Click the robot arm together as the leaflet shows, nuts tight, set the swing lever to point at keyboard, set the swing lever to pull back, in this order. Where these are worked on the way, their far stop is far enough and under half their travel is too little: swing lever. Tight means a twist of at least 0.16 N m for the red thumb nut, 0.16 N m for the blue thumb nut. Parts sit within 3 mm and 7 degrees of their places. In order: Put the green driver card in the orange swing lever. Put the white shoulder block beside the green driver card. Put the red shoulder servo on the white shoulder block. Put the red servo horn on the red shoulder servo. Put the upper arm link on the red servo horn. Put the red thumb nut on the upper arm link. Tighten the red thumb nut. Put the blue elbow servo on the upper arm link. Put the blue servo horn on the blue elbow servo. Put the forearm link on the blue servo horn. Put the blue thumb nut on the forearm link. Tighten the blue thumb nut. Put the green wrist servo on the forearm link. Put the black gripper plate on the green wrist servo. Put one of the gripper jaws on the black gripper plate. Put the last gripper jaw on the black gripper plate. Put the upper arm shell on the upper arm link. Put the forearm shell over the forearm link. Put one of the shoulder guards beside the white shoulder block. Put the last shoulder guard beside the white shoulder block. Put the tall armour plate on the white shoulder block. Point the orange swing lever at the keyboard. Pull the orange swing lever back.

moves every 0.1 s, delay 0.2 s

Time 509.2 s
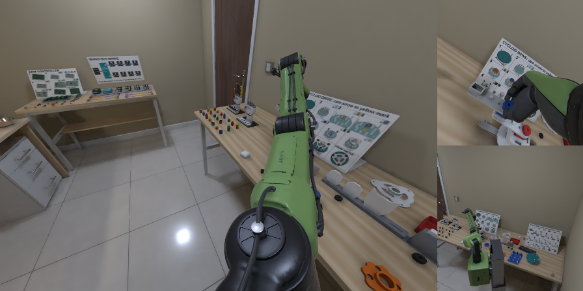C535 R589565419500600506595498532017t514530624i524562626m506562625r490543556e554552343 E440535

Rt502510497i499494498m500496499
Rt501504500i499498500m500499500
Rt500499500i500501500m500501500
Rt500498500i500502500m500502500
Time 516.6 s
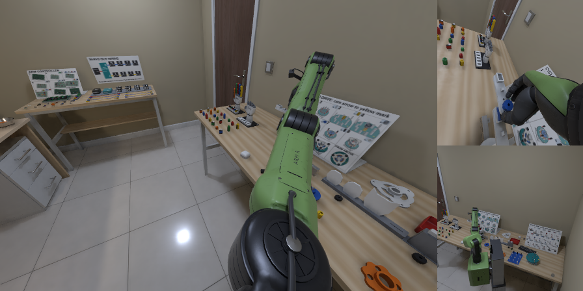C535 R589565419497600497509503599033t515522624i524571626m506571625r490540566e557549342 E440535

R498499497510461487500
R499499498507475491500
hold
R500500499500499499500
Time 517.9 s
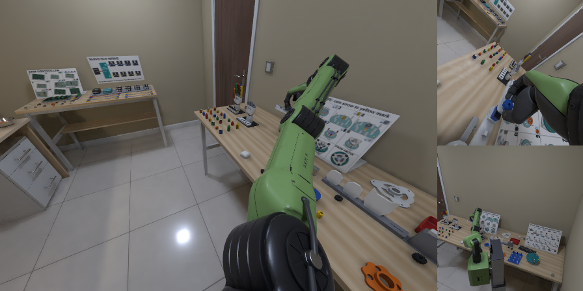C535 R589565419509599511457494590024t515527624i524565625m506566625r490540566e558547341 E440535

Rt500499500i500501500m500496500
Rt500502500i500499500m500499500
Rt501508498i499496499m500498499r500500499
Rt501512497i499494498m500497498r500500497
R500500500499502501500t501509498i499496499
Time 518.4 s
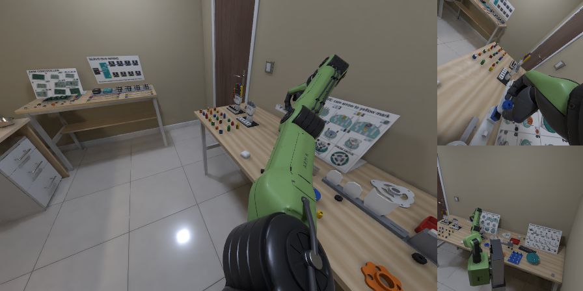C535 R589565419509599511457494590019t515529625i524563625m506563625r490540565e558547341 E440535

R500500500497511504500t501509498i499496499r500500497
R501499501495521508500m500496499r500500497
R501499502494527509500
R501499502493528508500r500501497
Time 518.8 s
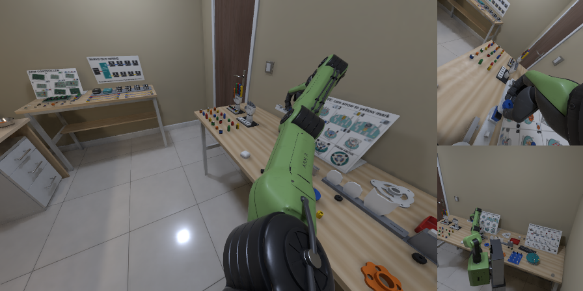C535 R589565419505600506472495596018t515530624i523563625m506563625r490540561e558548341 E440535

R501499501493529506500
R501500501494529504500m500497499r500501497
R500500501494529501500
R500499500495530499500
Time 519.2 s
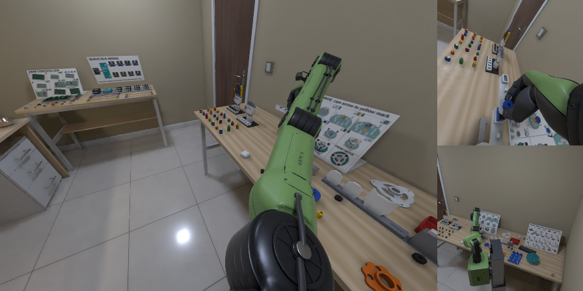C535 R589565419496600497513504599018t515530624i523563625m506563625r490541558e557549342 E440535

R499499500496530497500t502510497r500501499
R499500500497529496500t502512497i500495499
R499500500499529495500t502513496i500494498m500496498r500501499
R499500499502530496500t502514495i499494498m500495498r500501499
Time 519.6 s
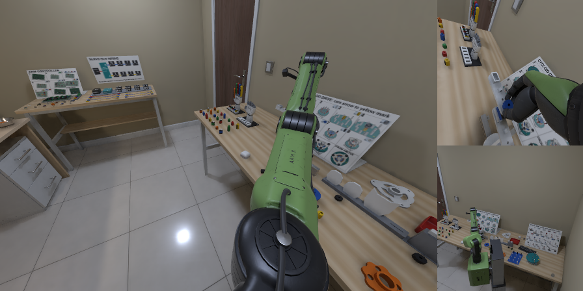C535 R589565419497600492553508585018t515530624i523563625m506562625r490542556e555550343 E440535

R499500499504530497500
R499499498506530498500t502514496
R499499498508529500500
R500499497509528501500
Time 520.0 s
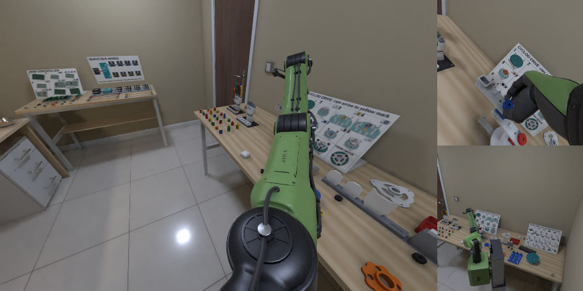C535 R589565419500600497584502555018t514530624i523562625m507562624r490543555e554552343 E440535

R500500497510528501500
R499500497510526500500
R499500498507517500500
Rt502510497i499496499m499496499
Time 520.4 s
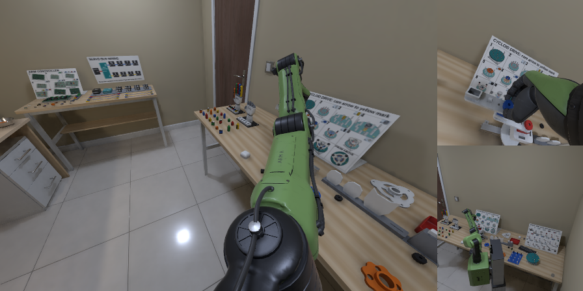C535 R589565419501599511598497518017t515530624i524562625m507562624r490543555e554552343 E440535

Rt501503500i500498500m500499500
Rt500499500i500501500m500501500
Rt500498500i500502500m501502500
Rt500497500i500503500m500503500
Rt500496500i500504500m500504500
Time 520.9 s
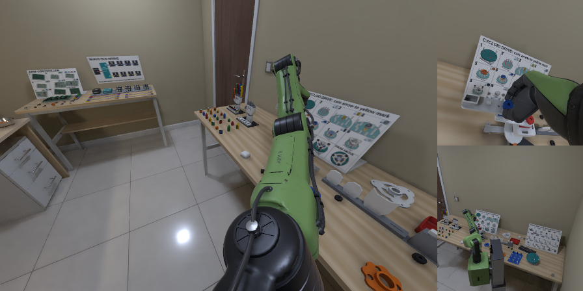C535 R589565419502599513599497512020t515528624i524564626m506563624r490543555e554552343 E440535

Rt500496500i500505500m500505500r500498504
Rt500497500m500504501r500499505
Rm500503501r500500506
Ri500501500r500499506
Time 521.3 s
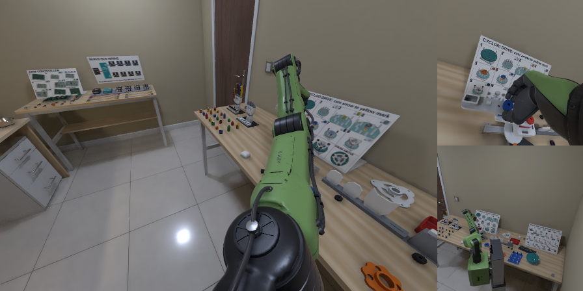C535 R589565419501599513599497513030t515524624i524569625m507568625r490542558e554552343 E440535

R500499500499498500500
R500499501494484500500r500499503
R500500502488468500500
R500500503486459500500r500500501
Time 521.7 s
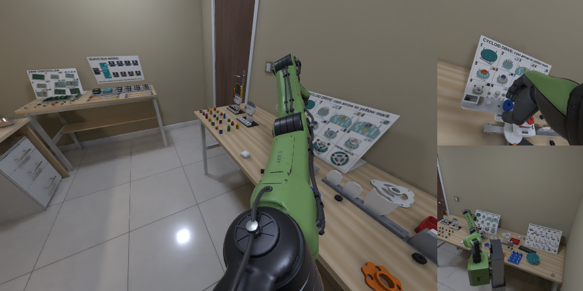C535 R589565419501599512599497516032t514523624i524570626m507570625r490541564e554552343 E440535

R500500502488456501500
R501499502493455503500
R501499501498455505500
R501499500502455505500
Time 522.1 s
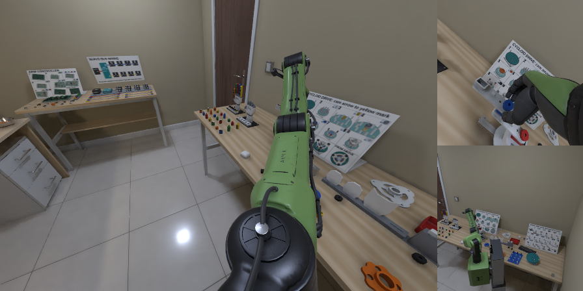C535 R589565419498600494573506568032t514523624i524570626m507570625r490541566e555551343 E440535

R500500498505456504500
R500499498508456499500
R499499498509456495500
R498500497510457490500
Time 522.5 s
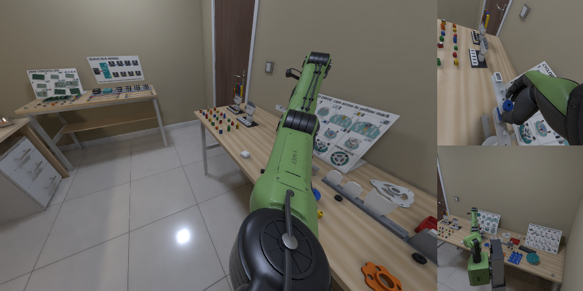C535 R589565419496600495518505598032t514523624i524570626m507570625r490541566e557549342 E440535

R498500497510460488500
R499500498507475491500
R499500499
R499500499500499499500
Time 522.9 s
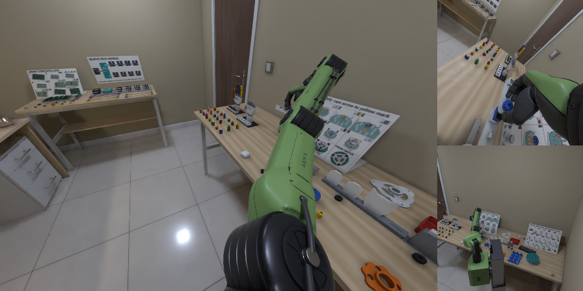C535 R589565419508599511460493592032t514523624i524570626m507570625r490541566e558547341 E440535

hold
Rt501504500i500495500m500495500
Rt501505500
Rt500505500i500494500m500494500
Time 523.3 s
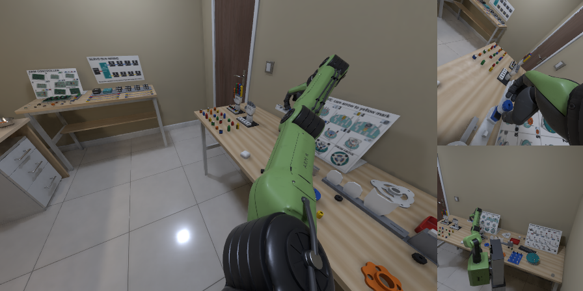C535 R589565419509599511457494590032t514523624i524570626m507570625r490541566e558547341 E440535

R500500500t500504500i500494500m500494500
Rt500504500i500494500m500495500
Rt500499500i500494500m500499500
Rt500505499i499497499m500497499
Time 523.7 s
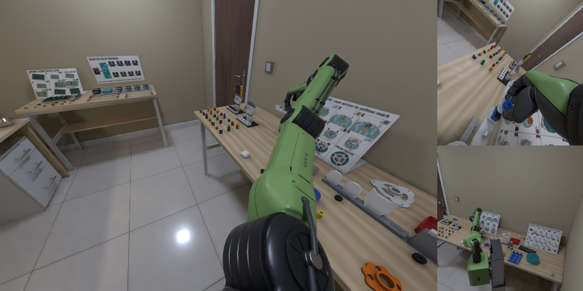C535 R589565419509599511458493590020t515528625i524563626m507563626r490541566e558547341 E440535

Rt501511497i499496498m499495497r500500498
R500500499499502500500t501516495i499494497m499493496r500500497
R501500500497511504500m500493497r500500497
R501500501495521508500t501514496i499492498r500500497
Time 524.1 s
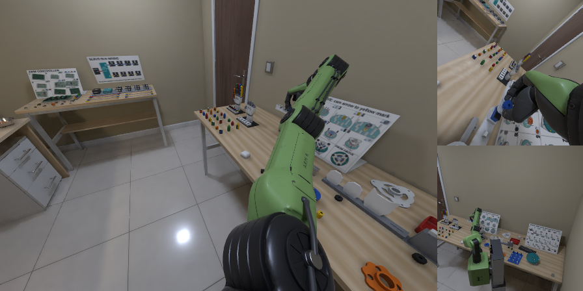C535 R589565419509599511458494591017t515530624i524562625m506562625r490541564e558547341 E440535

R502499501494526509500r500500497
R502499501493528508500m499492498
R501500501493529506500r500501497
R501500501494529504500
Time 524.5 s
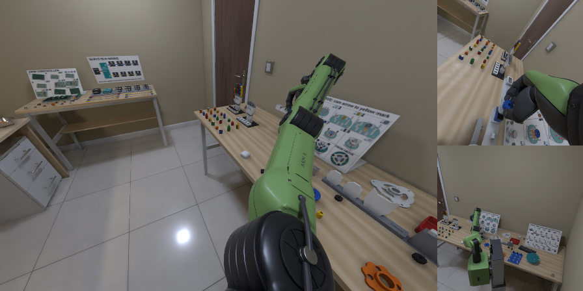C535 R589565419500600501492499600017t514530624i524561626m507562625r490541560e557548341 E440535

R501500500494529501500
R500500500495530499500t503514496m500494497r500501498
R499500500496530497500
R499500499497530495500
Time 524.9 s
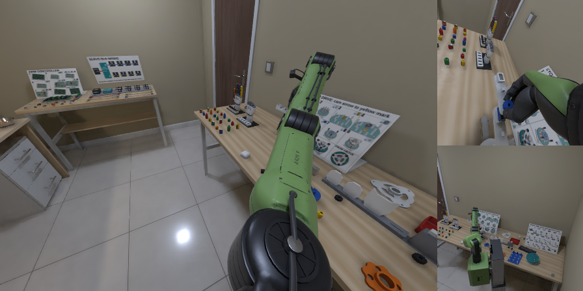C535 R589565419496600493533508594017t515530624i524561626m506561625r490542558e556549342 E440535

R499499499499529495500
R499499499502529496500
R500500498504530497500
R500500498506530498500
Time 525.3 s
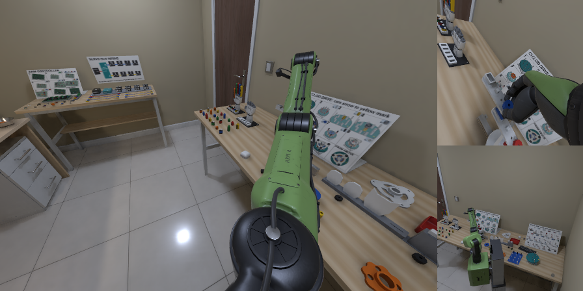C535 R589565419499600493570506572017t515530624i524561626m506561625r490542557e555551343 E440535

R499500497508529500500
R499500497509529501500
R500499497510528501500
R500500497510526500500
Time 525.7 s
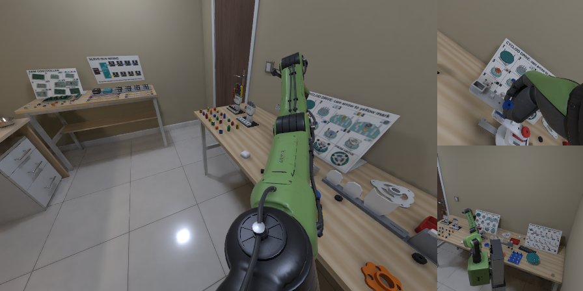C535 R589565419499600504593499537017t515530624i524561626m506561625r490542557e554552343 E440535

R499500498507517500500
Rt502511497i498494498m500496499r500501499
Rt501504499i499498499m500499499r500500499
Rt500499500i500501500m500501500r500499500
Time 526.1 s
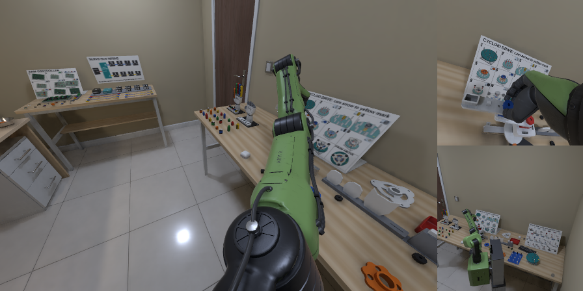C535 R589565419502599514599497512017t515530624i524561626m506561625r490543556e554552343 E440535

Rt500498500i500502500m500502500r500499501
Rt500497500i500503500m500503500r500500501
Rt500496500i500504500m500504500
Rt500495500i500508500m500506500r500499504
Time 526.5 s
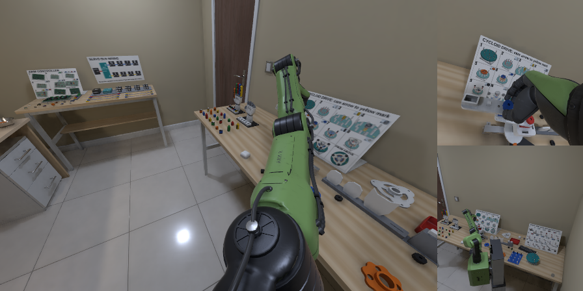C535 R589565419501599513599497512022t515527624i524564626m506564625r490542557e554552343 E440535

Rr500499505
Ri500504499m500503500r500499506
Rt501500500r500499505
R500499500499497500500r500499504
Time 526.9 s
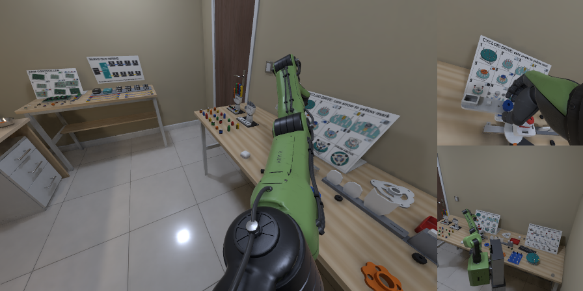C535 R589565419501599513599497512033t514523624i524571625m506570625r490541562e554552343 E440535

R500499501493483500500
R501500502488468500500
R501500503487459500500
R500500502489457501500
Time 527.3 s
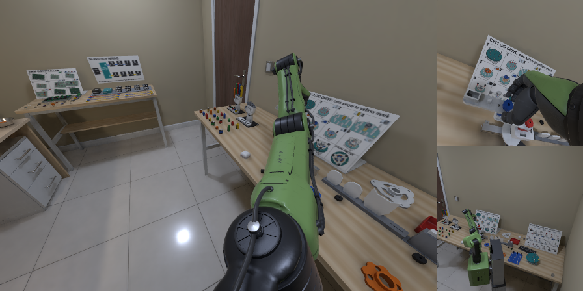C535 R589565419499600504594499535033t515523624i524571625m506570625r490540566e554552343 E440535

R500499501493456503500
R501499500497455504500
R501499500502455505500
R501500499506455504500
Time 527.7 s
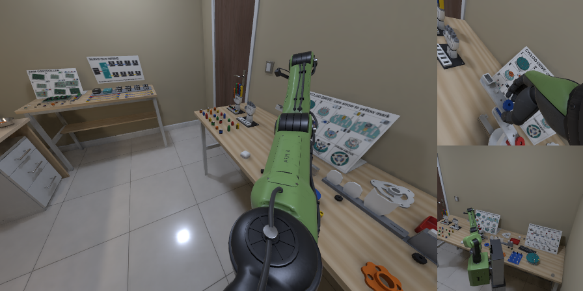C535 R589565419497600492555508583033t515523624i524571625m506570625r490540566e555550343 E440535

R500499498508456500500
R499499497509457495500
R497500498510457490500
R497500498510460487500t500504500i500497500m500497500
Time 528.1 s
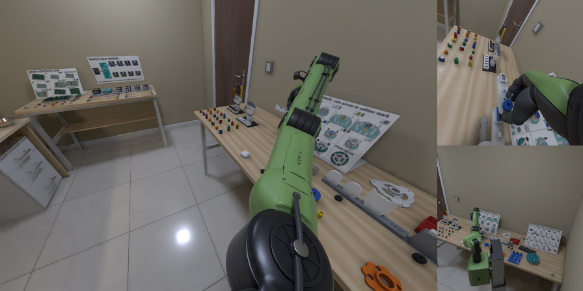C535 R589565419499600500494500600033t515523624i524571625m506570625r490540566e557548341 E440535

R498500498506475491500m500496500
R499500498502490496500t500504500i500497500m500496500
R500500499t500504500i500497500m500496500
Ri500497500m500496500
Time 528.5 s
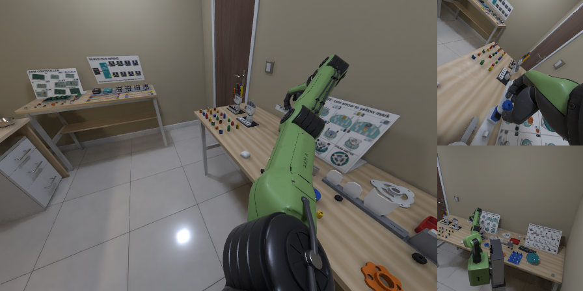C535 R589565419509599511457494590026t515527624i524568625m506567625r490540566e558547341 E440535

Rt500504500i500497500m500496500
Rt500499500i500497500m500499500
Ri500497501m500501500
Ri500497501
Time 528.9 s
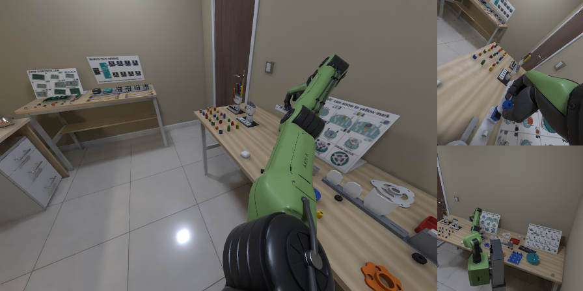C535 R589565419509599511457494590021t515529625i524565625m506564625r490540566e558547341 E440535

Ri499495500
Rt500501500i499498500
Rt500505499i499497499m500498499
Rt500507499i499496499m500497499r500500497
hold
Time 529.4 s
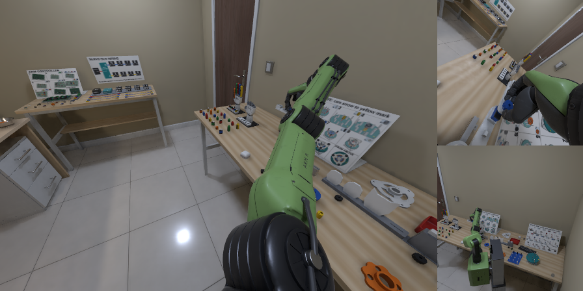C535 R589565419509599511457494590020t515528624i524562626m506564625r490540566e558547341 E440535

R500500500500502501500t501507498i499495498m500497499r500500497
R501500501497511504500t501508498m500496499r500500497
R502500501495521508500t501509498i499495498
R502499501493527509500r500500497
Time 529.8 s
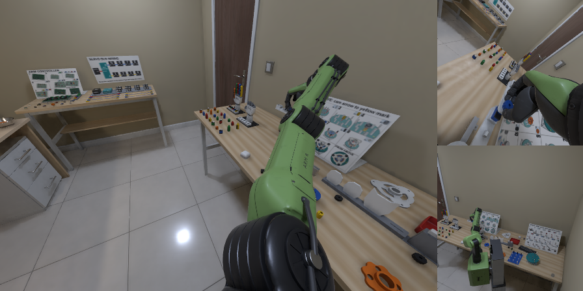C535 R589565419507599509463494593018t515529624i523562625m506563625r490540562e558547341 E440535

R502499501493529508500r500501497
R502500501493529506500
R501500501494529504500
R501500501494529501500r500501498
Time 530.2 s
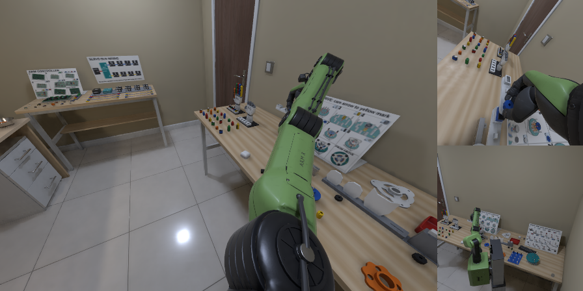C535 R589565419498600498502502600018t515530624i523562625m506563625r490541558e557548341 E440535

R500500500495529499500t501510497i499494498
R500500500496530497500t501509498
R500500500497530495500r500501499
R500499499499530495500t501511497
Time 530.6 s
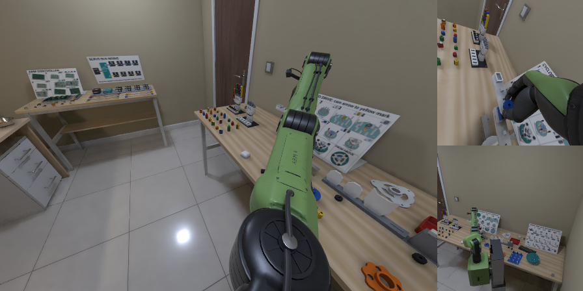C535 R589565419496600492543509590018t515529624i523562625m506563625r490542556e556550342 E440535

R499499499502530496500t501513496m500496498
R500500498504529498500t501514495i499494498m500495498
R500500498506529498500t501511497i499494499m500496499
R500500497508529499500t501509498i500495499m499497499
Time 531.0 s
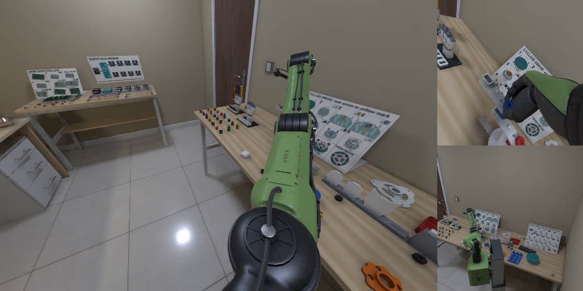C535 R589565419499600495577504564018t515530624i524561625m507563624r490543556e554551343 E440535

R500500497509529500500
R500500497510528501500
R500500497510526501500
R500500498507517501500
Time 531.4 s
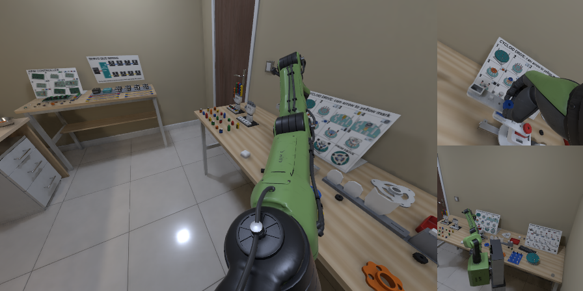C535 R589564419501600508596497527018t515530624i525561625m506563625r490543556e554552343 E440535

Rt501507498i499496499
Rt500502500i500499500m500499500
Rt500499500i500501500m500501500
Rt500498500i500502500m500502500
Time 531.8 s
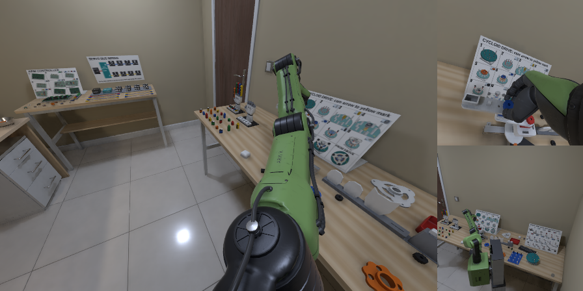C535 R589564418501599514599497512019t515529624i525562626m506563625r490543556e554552343 E440535

Rt500497500i500503500m500504500
Rt500496500i500504500m500505500
Rt500495500i499507500m500505501r500498504
Rt500497500r500497506
Rr500498508
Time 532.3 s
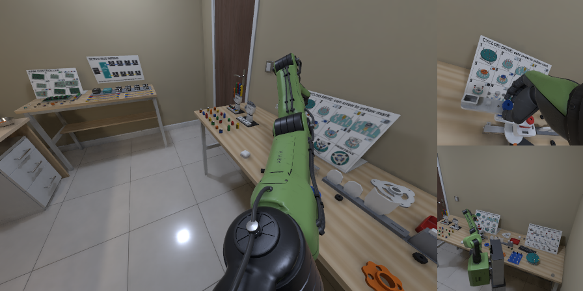C535 R589564418501599514599497513027t515525624i525566626m506568625r490543556e554552343 E440535

Rm501501500
R500499500499498500500r500500504
R500499502493484500500
R500499503487468499500
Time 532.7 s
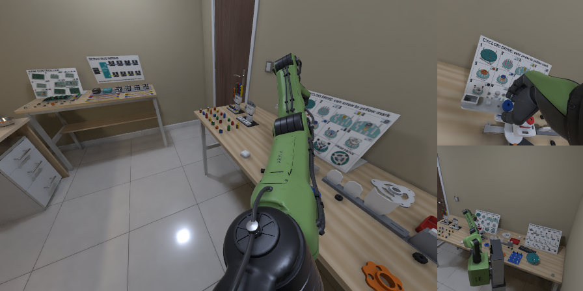C535 R589564418501599514599497513033t515523624i524571626m506570625r490540564e554552343 E440535

R500499503486459500500
R500500502489456501500
R501499501493455503500
R501499500497455505500
